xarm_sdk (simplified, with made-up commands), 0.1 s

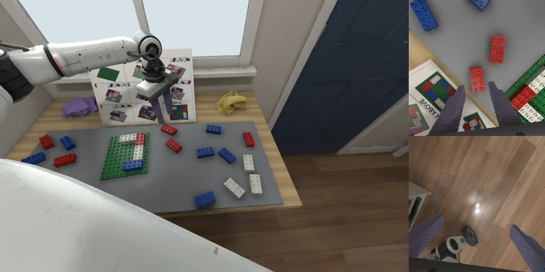R 271 -500 121, 0 0 -100, -71 -71 0, 128. L 500 338 98, 0 0 -100, -99 12 0, 45. Base. Head 22 51. Camera 140 29 530, 58 24 -78, 38 -93 0
right.set_servo_cartesian([271.2, -499.7, 120.8, -180.0, -0.1, -44.9])
right.set_gripper_position(850)
left.set_servo_cartesian([499.7, 338.2, 98.5, 179.8, 0.0, -97.2])
left.set_gripper_position(302)
base.move(0.0, 0.0, 0.0)
head.move(22.0, 51.0)

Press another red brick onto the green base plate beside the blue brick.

left.set_servo_cartesian([499.5, 338.8, 92.0, 179.9, 0.0, -97.1])
base.move(-0.1, 0.0, 0.0)
head.move(21.9, 51.0)
